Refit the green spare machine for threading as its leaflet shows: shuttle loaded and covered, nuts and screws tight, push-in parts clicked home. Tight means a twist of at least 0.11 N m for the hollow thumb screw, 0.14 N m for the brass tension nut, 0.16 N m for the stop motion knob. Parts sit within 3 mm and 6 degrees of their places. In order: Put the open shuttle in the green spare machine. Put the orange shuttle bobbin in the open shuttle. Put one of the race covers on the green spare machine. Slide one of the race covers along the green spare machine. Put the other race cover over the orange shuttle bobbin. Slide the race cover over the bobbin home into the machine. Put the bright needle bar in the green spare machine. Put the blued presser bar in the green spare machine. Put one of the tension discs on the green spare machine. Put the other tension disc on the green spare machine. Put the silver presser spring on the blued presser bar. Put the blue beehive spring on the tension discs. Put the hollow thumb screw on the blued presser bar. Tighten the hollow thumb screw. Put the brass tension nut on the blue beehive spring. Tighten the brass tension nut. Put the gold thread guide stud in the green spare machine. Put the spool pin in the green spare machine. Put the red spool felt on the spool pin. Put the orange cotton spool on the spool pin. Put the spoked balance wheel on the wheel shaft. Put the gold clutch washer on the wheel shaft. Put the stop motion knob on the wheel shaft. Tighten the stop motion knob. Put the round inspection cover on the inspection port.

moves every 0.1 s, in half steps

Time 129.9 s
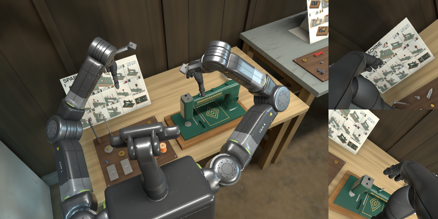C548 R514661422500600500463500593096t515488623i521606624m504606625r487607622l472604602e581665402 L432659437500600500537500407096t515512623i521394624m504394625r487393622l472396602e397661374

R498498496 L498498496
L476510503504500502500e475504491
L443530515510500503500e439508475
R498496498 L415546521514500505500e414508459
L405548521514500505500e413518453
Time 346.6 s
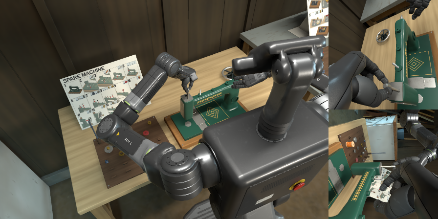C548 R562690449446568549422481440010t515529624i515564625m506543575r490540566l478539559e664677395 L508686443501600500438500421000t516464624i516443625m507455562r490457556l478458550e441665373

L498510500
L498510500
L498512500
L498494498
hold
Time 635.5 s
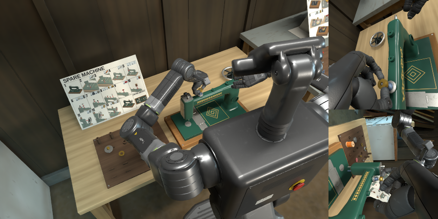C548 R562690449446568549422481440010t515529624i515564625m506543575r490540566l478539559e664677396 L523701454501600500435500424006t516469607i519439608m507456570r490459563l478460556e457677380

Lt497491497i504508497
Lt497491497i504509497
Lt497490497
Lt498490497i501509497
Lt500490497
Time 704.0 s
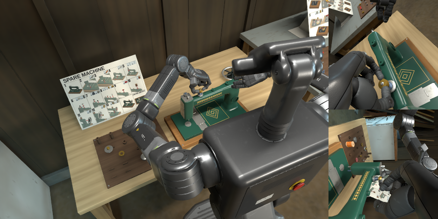C548 R562691449446568549422481440010t515529624i515564625m506543575r490540566l478539559e664677396 L523701454500600500408500461006t520469606i518439609m507455563r490457556l478458551e460674383

L498498498500532500500t497495497r500499500
L498498498500532500500t497496498i502508496
L500498496500534500500t497495497i502509495
L498498496500532500500
L498498498500532500500
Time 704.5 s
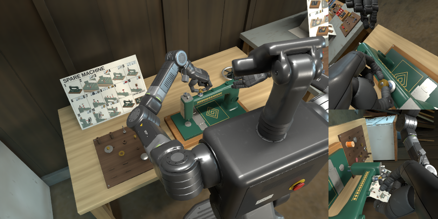C548 R562690449446568549422481440010t515529624i515564625m506543575r490540566l478539559e664677396 L524701453500600500401500486007t520469606i518439609m507455563r490457556l478458551e464671387

L498498498500532500500
L498498500500534500500
L498498498500532498500
L500498500500526500500
hold
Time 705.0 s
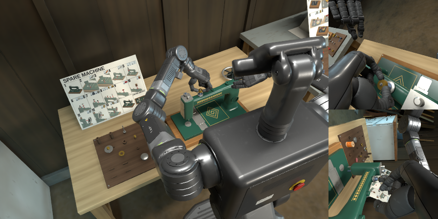C548 R562690449446568550422481440010t515529624i515564625m506543575r490540566l478539559e664677396 L524701453501600500401501515006t520469606i518439608m507455563r490457556l478458551e470667391

hold
L498498500
hold
Lt495495497
L498498498500500500500t498497499i501505498
Lt501500500i500501500
Lt501501500i500499500
Lt500502500i499498500
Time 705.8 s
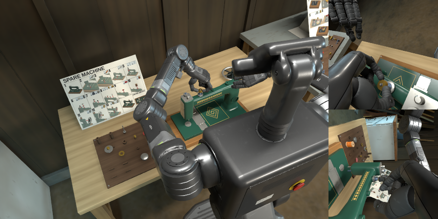C548 R562690449446568549422481440010t515529624i515564625m506543575r490540566l478539559e664677396 L524701453500600500402500519007t521469606i518439609m507455563r490457556l478458551e470667391

Lt500503500i500497500
Lt500503500i500497500
L500498498t500502500
Lt499500500i500498499m500501504r500501502l500501501
Lt497499500m500500506r500502506l501502505
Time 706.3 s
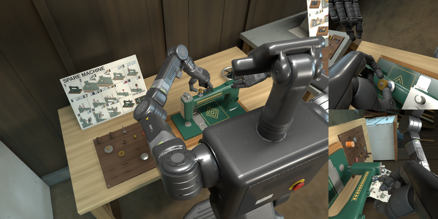C548 R562690449446568549422481440010t515529624i515564625m506543575r490540566l478539559e664677396 L524701453500600499402500518012t521472606i518435608m507455564r490457556l478458551e470667391

Li499500499m500500506r500501504l500502504
Lm500500506r500503504l501502506
Lt499500500m500501505r500502504
Ll501500504
Lm500500502l500500502
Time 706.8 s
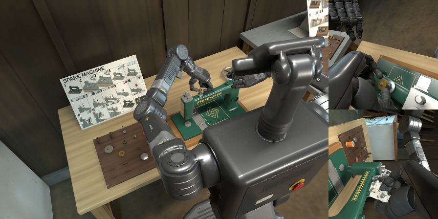C548 R562691449446568549422481440010t515529624i515564625m506543575r490540566l478539559e664677396 L524701453500600499402500518011t518471606i517435608m507457573r490461564l479461558e470667391

Lr500500502
Ll500500501
Lr500499501
Lr500499501
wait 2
L498498496500488500500
L498498496500468500500
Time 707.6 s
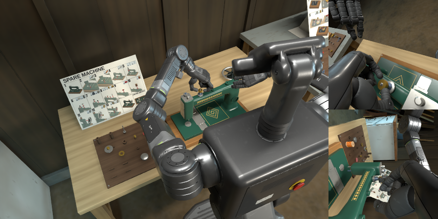C548 R562691449446568549422481440010t515529624i515564625m506543575r490540566l478539559e664677396 L524701453500600499401500513011t518472606i517435608m507456574r490460566l479461560e470667391

L496498496500452500500
L496498496500446500500
L498498496502442500500
L498498498502438500500
L498498498500436498500
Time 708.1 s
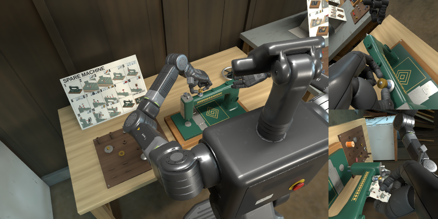C548 R562690449446568549422481440010t515529624i515564625m506543575r490540566l478539559e664677396 L523701453500600500407500462011t518472606i517435608m507456574r490460566l479461560e461674384

L500498496500436498500
L500498496500436500500
L500498496500436500500
L498498498500436500500
L500498498500436500500
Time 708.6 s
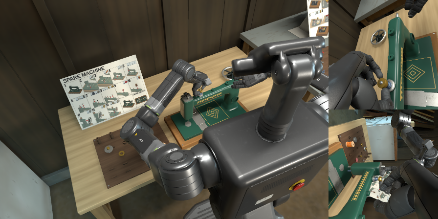C548 R562690449446568549422481440010t515529624i515564625m506543575r490540566l478539559e664677396 L522701453500600500443500418011t518472606i517435608m507456574r490460566l479461560e457678379

L500498498500434500500
L500498498500434500500
L498498498500434500500
L498498498500436500500
L498498496500436500500
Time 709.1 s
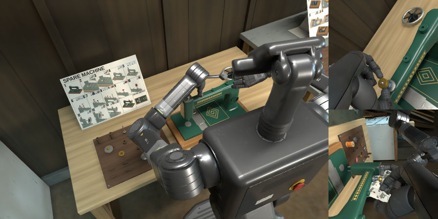C548 R562690449446568549422481440010t515529624i515564625m506543575r490540566l478539559e664677396 L522701453501600500498500400011t518472606i517435608m507456574r490460566l479461560e463682381

L500498498500434500500
L500498498500434500500
L500498498500436502500
L500498498498436502500
L500498498498436500500
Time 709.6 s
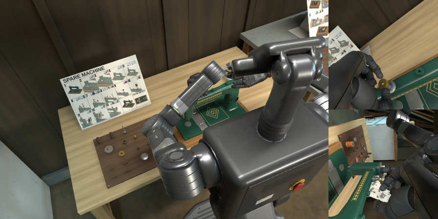C548 R562690449446568549422481440010t515529624i515564625m506543575r490540566l478539559e664677396 L522701452501600500553500415011t518472606i517435608m507456574r490460566l479461560e476683385

L498498496500450500500
L498500496500474502500
hold
hold
hold
hold
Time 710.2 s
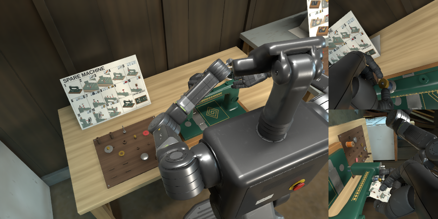C548 R562690449446568549422481440010t515529624i515564625m506543575r490540566l478539559e664677396 L522701452500600500567500426011t518472606i517435608m507456574r490460566l479461560e482683387

hold
L500496498500496500500
L500496498500486498500
L500498498500478498500
L498500498500476500500
L494498500500474502500
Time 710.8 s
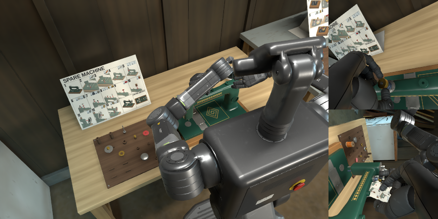C548 R562690449446568549422481440010t515529624i515564625m506543575r490540566l478539559e664677396 L522701452501600500574500433011t518472606i517434608m507456574r490460566l479461560e480676390

L498498498500474500500
L498496498500474500500
L498496498500476498500
L498496498500482498500
hold
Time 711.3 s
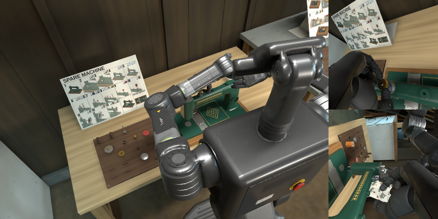C548 R562691449446568549422481440010t515529624i515564625m506543575r490540566l478539559e664677396 L522701452501600501587500451011t518472606i517435608m507456574r490460566l479461560e480663395

hold
hold
hold
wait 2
L500498496500516500500e480462505
L500498496500532500500e462444506
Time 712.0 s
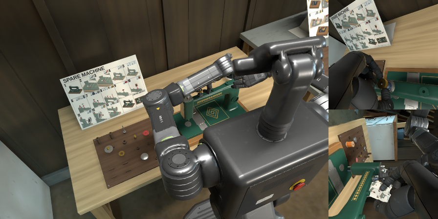C548 R562690449446568549422481440010t515529624i515564625m506543575r490540566l478539559e664677396 L522701452501600501585500447011t518472606i517435608m507456574r490460566l479461560e478660396

L496496498500540500500e458446500
L498498498500540500500e464468496
L498494498500540500500
L498500496500538500500
L500496498500524500500
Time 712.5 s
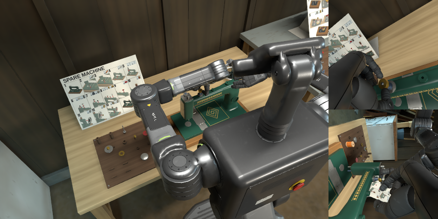C548 R562691449446568549422481440010t515529624i515564625m506543575r490540566l478539559e664677396 L522701452500600500564500423011t518472606i517435608m507456574r490460566l479461560e468652395

L500498498500510500500
hold
hold
Lt499497500i500503500
Lt500495500i501505500
hold
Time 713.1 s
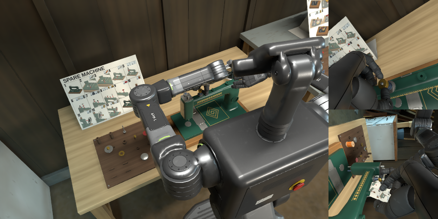C548 R562691449446568549422481440010t515529624i515564625m506543575r490540566l478539559e664677396 L522701452500600500560500420008t517470607i518437608m507456574r490460566l479461560e467652394

Lt500501500
Lt500499499i500502499l500500499
Lt500496497i500504497m500500497r500500497l500500497
Lt501493497i501506497l501500497
Lm500500497r500500497
Lt500493497i501507497m500500497r500500497l501499498
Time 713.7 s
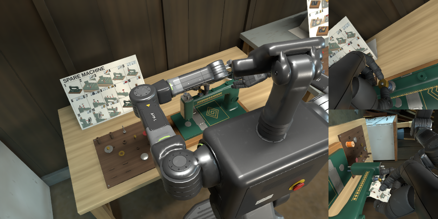C548 R562690449446568549422481440010t515529624i515564625m506543575r490540566l478539559e664677396 L522701452500600500560500420006t518469606i518438607m507456571r490460563l479461557e467652394

Lm500500497l501500498
Lm500500497r500500497l500500498
Lt500496498i501505498m500500497r500500497l500500498
Lt500498499i500504499m500500497l500500498
Lr500499498l500499498
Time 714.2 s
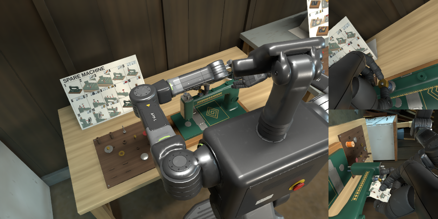C548 R562690449446568549422481440010t515529624i515564625m506543575r490540566l478539559e664677396 L522701452500600500560500420006t518468606i518438608m507456566r490460559l479460554e467652394

Ll500499499
Lr500498499
hold
Lt500497499i501504498
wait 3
Lm500499499l500499500
Lt500496498r500500499l500499499
hold
Li500505498m500500499r500499499
hold
L498498498500506498500i501505498r499499499
L498498498500528498500m500500499l500500499
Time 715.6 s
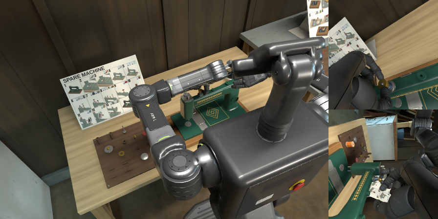C548 R562691449446568549422481440010t515529624i515564625m506543575r490540566l478539559e664677396 L522701452501600500559500419007t518468606i518438608m507455564r490457557l478458552e467652394

L498498498500554500500
L498498496502568500500
L498500496502572500500
L500500496500570500500
L502498496500568500500t499495498i501506497
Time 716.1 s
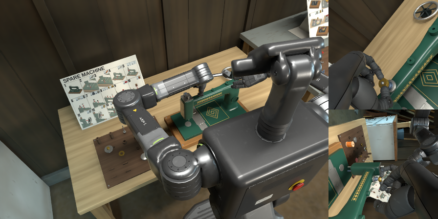C548 R562690449446568549422481440010t515529624i515564625m506543575r490540566l478539559e664677396 L522701453500600500502500400006t518468606i518438608m507455563r489457556l478458551e455652388

L500498496500568498500t499494498i501508496
L500498496500566498500
L500498498500562498500
L500498496500560498500
L498498496500560500500
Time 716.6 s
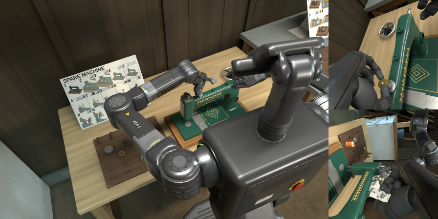C548 R562690449446568549422481440010t515529624i515564625m506543575r490540566l478539559e664677396 L522701453500600499448500415006t518468606i518437608m507455563r489457556l478458551e448651383

L498500498500558500500
L500500498500554498500
L500500496500550498500
L498500498500550500500
L498500498500554500500
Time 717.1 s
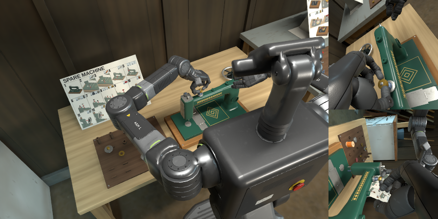C548 R562690449446568549422481440010t515529624i515564625m506543575r490540566l478539559e664677396 L523701453500600499415499448006t520468606i518438608m507455563r489457556l478458551e449653384

L498498498502558500500
L498498500502560500500
L496498500500562500500
L498498500500562500500
L498498500500558500500
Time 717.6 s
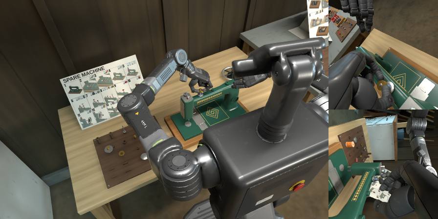C548 R562690449446568550422481440010t515529624i515564625m506543575r490540566l478539559e664677396 L524701452500600500400500494005t521467606i518439608m507455563r489457556l478458551e458656389

L498498500500552500500
L498498500500550500500t495494497i501508497
L498498500500550502500
L498498500500548502500
L498498500500546502500
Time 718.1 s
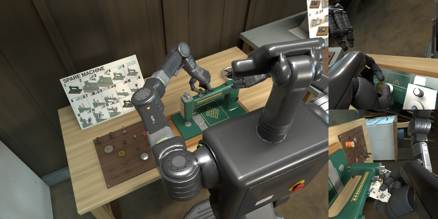C548 R562690449446568550422482440010t515529624i515564625m506543575r490540566l478539559e664677396 L524701451500600500409500542002t521465606i518442607m507455563r489457556l478458551e470655395

L498498500500542500500
L500496500500540500500t495494498i501506497
L500496498500542502500
L500496498500542502500t498494498
L502496498500532502500i501504499
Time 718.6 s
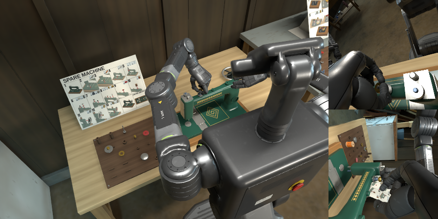C548 R562690449446568549422482440010t515529624i515564625m506543575r490540566l478539559e664677396 L522701450501600500430501571000t519461605i519447605m507455563r489457556l478458551e482652398

L506496498500518502500t499496498
Lt499496499
Li500503500
Lt498495498i500503499
L500498498500500500500t498497499i500502500m500500501l500500501
Lt498503501i499495501m500500502r500502504l501501503
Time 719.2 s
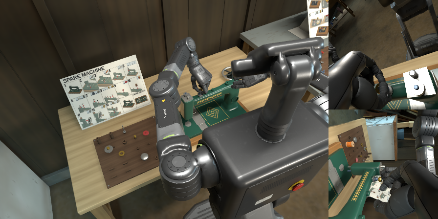C548 R562690449446568549422481440010t515529624i515564625m506543575r490540566l478539559e664677396 L523700450501600500433501574000t520460605i519448606m507455563r489457556l478458551e486651399

Lt498508502i498489502m500501506r501504505l501502507
Lt498509501i498487502m499501510r500502505l501502505
Lt497512502r500500503
Lt497511502m500500502r500500502l500500502
Lt497508502m500500502r500500502
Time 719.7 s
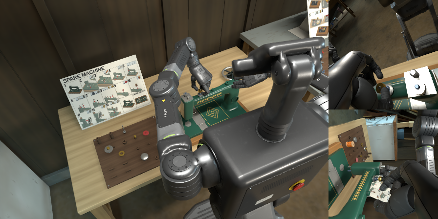C548 R562691449446568549422481440010t515529624i515564625m506543575r490540566l478539559e664677396 L523701450501600500433501574011t518472606i517435608m506457573r490460562l479461557e486651399

Lt499501501r500500502l500500502
Lt500498500r500500502
Lt501497499r500500502
Lr500500502
hold
hold
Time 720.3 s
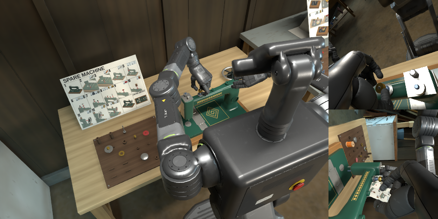C548 R562691449446568549422481440010t515529624i515564625m506543575r490540566l478539559e664677396 L523701450500600500433500574011t517472606i517434608m506457574r490460566l478461559e485651399

hold
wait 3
L498498498500490500500
L500498498500472500500
L500498498500458500500
L500498500500452500500
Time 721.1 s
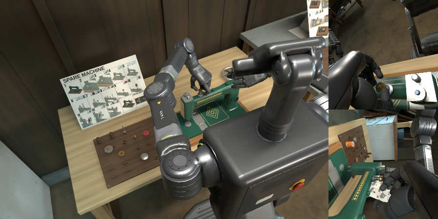C548 R562691449446568549422481440010t515529624i515564625m506543575r490540566l478539559e664677396 L523701451500600500422500562011t517472606i517434608m506457574r490460566l478461559e479653398

L498498500500450500500
L500498500502450498500
L500498500502448498500
L500498500500448498500
L498496498500448500500
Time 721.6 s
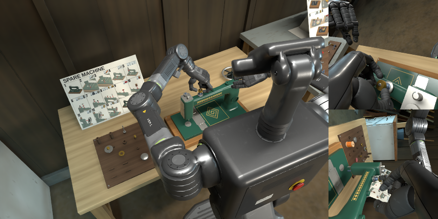C548 R562690449446568549422481440010t515529624i515564625m506543575r490540566l478539559e664677396 L523701452500600500403500526011t517472606i517434608m506457574r490460566l478461559e465658392

L498498498500446500500
L500498498500444500500
L500498498500442498500
L500498498500442498500
L500498496500442500500
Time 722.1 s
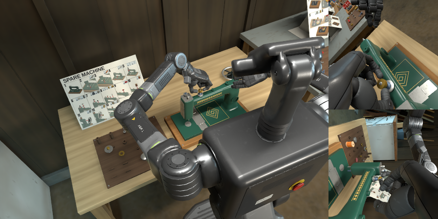C548 R562690449446568549422481440010t515529624i515564625m506543575r490540566l478539559e664677396 L523701452500600500404500471011t517472606i517434608m506457574r490460566l478461559e454661385

L500498496500442500500
L500498498502442500500
L500498498500440500500
L498498496500440500500
L498498496500440500500
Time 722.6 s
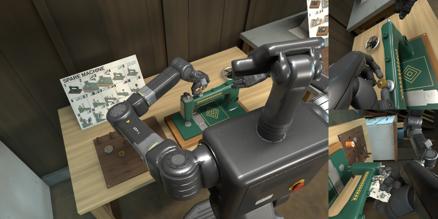C548 R562691449446568549422481440010t515529624i515564625m506543575r490540566l478539559e664677396 L523701452500600500431500427011t517472606i517434608m506457574r490460566l478461559e448660382

L498498498500440500500
L500498498500442500500
L500498498500442500500i500501499
L500498498500442500500
L500498498500442500500
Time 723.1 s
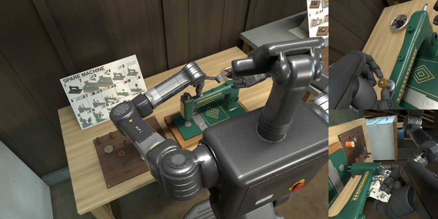C548 R562691449446568549422481440010t515529624i515564625m506543575r490540566l478539559e664677396 L522701452500600500472500404011t517472606i517434608m506457574r490460566l478461559e451662383

L500498496500440500500i500501500
L500498496500448500500
L500498498500470500500
Li500502500
L498498498500498500500
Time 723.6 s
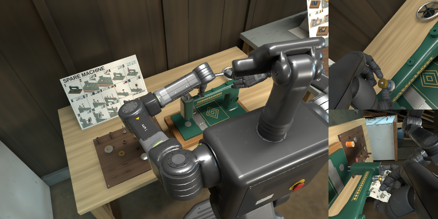C548 R562691449446568549422481440010t515529624i515564625m506543575r490540566l478539559e664677396 L522701452500600500512500401011t517472606i517435608m506457574r490460566l478461559e457663387

L498498496
hold
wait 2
Lt500496500i500501500
Lt500495500
hold
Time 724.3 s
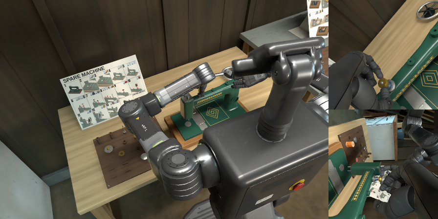C548 R562691449446568549422481440010t515529624i515564625m506543575r490540566l478539559e664677396 L522701452500600500512500401008t517469606i517435608m506457574r490460566l478461559e457663387

hold
Lt500498500
hold
Lt500498500
Lt500501499i500503499
L498498498t501499498i501506498m500500498r500500497l501500498
Lt501496497i502508496m500500497
Li501507497m500500497r500500497l501500497
Li501507497m500500497r500500497
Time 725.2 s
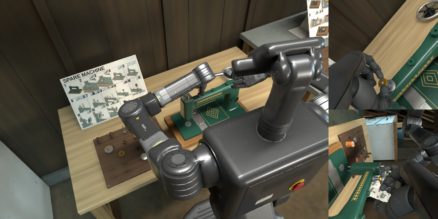C548 R562691449446568549422481440010t515529624i515564625m506543575r490540566l478539559e664677396 L522701452500600500512500401005t518467605i518436608m506457571r490460563l479461556e457663387

Lt500497499i501506498m500500497l500500498
Lt500496499m500500497r500500497l500500498
Lt500495498i501507497m500500497r500500497l500499498
Lm500500497l500499498
L500498498m500500497r500499497l500499498
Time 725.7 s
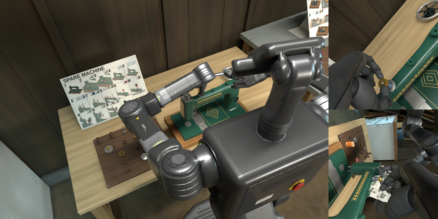C548 R562691449446568549422481440010t515529624i515564625m506543575r490540566l478539559e664677396 L522701452500600500512500401005t518466606i518436608m506457566r490460559l479460553e457663387

Lm500500497l500499498
Lt500496498i501506497m500499498l500499498
Lt500499499i501504498r500499499
Lm500499500r500498500l500500501
Lm500500501
Lm500500502r500500501
Li500503499
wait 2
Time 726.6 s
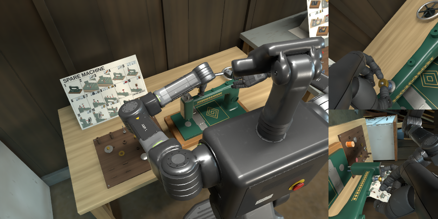C548 R562691449446568549422481440010t515529624i515564625m506543575r490540566l478539559e664677396 L522701453500600500512500401006t518467605i518436608m506456566r490458558l478459553e458663387

L498498496502508500500
L500498496500534500500r500500501
L500498496500558500500
L498498498500570500500t500498500i501504498
L498498498502568500500t500497500i501505498m500500499r500499499
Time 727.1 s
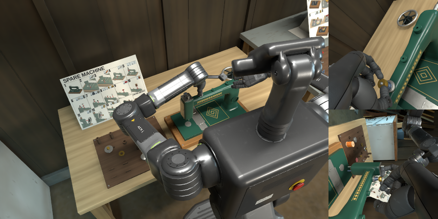C548 R562691449446568549422481440010t515529624i515564625m506543575r490540566l478539559e664677396 L523701453500600500478500402006t518467605i518436608m506456566r490458559l478459553e452662384

L498498498502564500500t500496499r499499498l500500499
L498498496500560498500t500495498i501506498m500499498
L498498498500558498500t500494497i501507497r500499498
L496498498500558500500
L496496498502556500500i501507497m500500499l501499499
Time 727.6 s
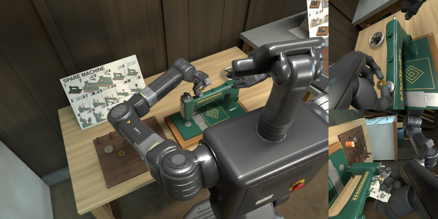C548 R562690449446568549422481440010t515529624i515564625m506543575r490540566l478539559e664677396 L523701452500600500431500427006t519467606i518437608m506455564r490457556l478459552e449661382

L496496498502556498500
L496496500500556498500t498494497
L496498500500556500500
L496496500500558500500
L496496500502562500500
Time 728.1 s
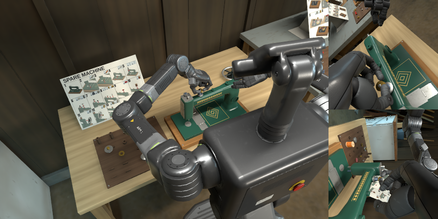C548 R562690449446568550422482440010t515529624i515564625m506543575r490540566l478539559e664677396 L524701452500600500405500470003t520465605i518439607m506455563r490457556l479458551e454662385

L498496502502564500500
L498496502500554500500t498495498i501505498
L498496504500530500500t498495498
L498496504500510500500i501504499
Lt498495498
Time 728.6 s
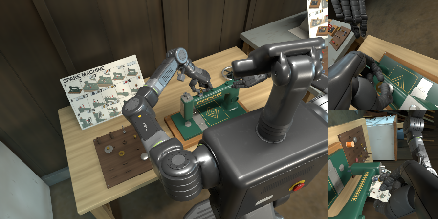C548 R562690449446568550422482440010t515529624i515564625m506543575r490540566l478539559e664677396 L524700451501600500400501506000t521462605i519442606m506455563r490457556l479458551e461661389

Li500505498
Li500504498e520532499
Lt497501500i500500499m500501504r500501502l500501501
Lt496508502i499494500m500502507r500501505l501502505
Lt496509501i499492501m500501506r500502505l500502505
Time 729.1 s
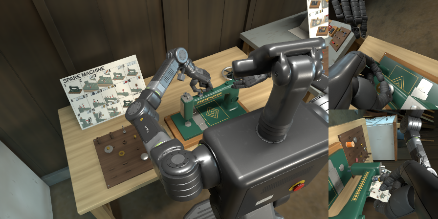C548 R562690449446568550422481440010t515529624i515564625m506543575r490540566l478539559e664677396 L524700451501600500400501506000t521461604i519442606m506456566r490458558l479459552e464665389

Lt495512503i499493502m500500504l500501504
Lt495511502m500500502r500500502
Lt494509502m500500505r500500502l500500502
Lt498503501
Lt501498500r500500502l500500502
